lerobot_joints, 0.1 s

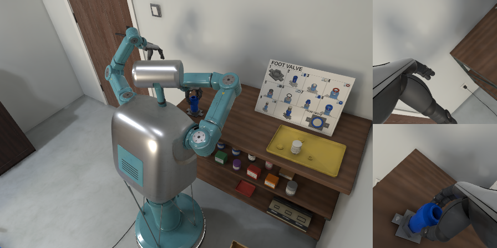R joints 127 -4 -89 107 -103 101 -63, 432 81 101, 0 0 -100, 99 -13 0, 49, tips 14 15 124, 25 79 126, 6 79 125. L joints 105 70 -31 116 88 -115 39, 439 368 262, 0 0 -100, -100 0 0, 96, tips 15 12 123, 21 -106 124, 4 -106 125. Torso joints 156. Base. Camera -436 -739 999, 51 54 -67, 66 -75 -10
{"right_j1.pos": 127.1, "right_j2.pos": -4.2, "right_j3.pos": -89.3, "right_j4.pos": 107.3, "right_j5.pos": -102.9, "right_j6.pos": 100.5, "right_j7.pos": -63.0, "right_grip.pos": 51, "right_thumb_x.pos": 14.2, "right_thumb_y.pos": 15.2, "right_thumb_z.pos": 124.2, "right_index_x.pos": 25.1, "right_index_y.pos": 78.6, "right_index_z.pos": 125.5, "right_middle_x.pos": 6.2, "right_middle_y.pos": 78.9, "right_middle_z.pos": 125.2, "left_j1.pos": 104.8, "left_j2.pos": 70.4, "left_j3.pos": -31.1, "left_j4.pos": 116.0, "left_j5.pos": 88.5, "left_j6.pos": -115.1, "left_j7.pos": 38.9, "left_grip.pos": 100, "left_thumb_x.pos": 15.1, "left_thumb_y.pos": 12.0, "left_thumb_z.pos": 123.1, "left_index_x.pos": 21.2, "left_index_y.pos": -105.7, "left_index_z.pos": 124.2, "left_middle_x.pos": 4.1, "left_middle_y.pos": -106.2, "left_middle_z.pos": 125.3, "t1.pos": 156.1, "forward.pos": 0.0, "left.pos": 0.0, "turn_left.pos": 0.0}

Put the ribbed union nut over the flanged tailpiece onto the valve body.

{"right_j1.pos": 130.1, "right_j2.pos": -11.7, "right_j3.pos": -92.4, "right_j4.pos": 96.0, "right_j5.pos": -92.6, "right_j6.pos": 107.6, "right_j7.pos": -44.9, "right_grip.pos": 35, "right_thumb_x.pos": 19.5, "right_thumb_y.pos": 57.0, "right_thumb_z.pos": 110.2, "right_index_x.pos": 22.1, "right_index_y.pos": 57.6, "right_index_z.pos": 121.2, "right_middle_x.pos": 5.4, "right_middle_y.pos": 58.6, "right_middle_z.pos": 119.1, "left_j1.pos": 105.0, "left_j2.pos": 70.5, "left_j3.pos": -31.5, "left_j4.pos": 115.9, "left_j5.pos": 88.5, "left_j6.pos": -114.9, "left_j7.pos": 38.9, "left_grip.pos": 100, "left_thumb_x.pos": 15.1, "left_thumb_y.pos": 12.0, "left_thumb_z.pos": 123.1, "left_index_x.pos": 21.2, "left_index_y.pos": -105.6, "left_index_z.pos": 124.2, "left_middle_x.pos": 4.1, "left_middle_y.pos": -106.2, "left_middle_z.pos": 125.3, "t1.pos": 155.8, "forward.pos": -0.1, "left.pos": 0.0, "turn_left.pos": 0.0}
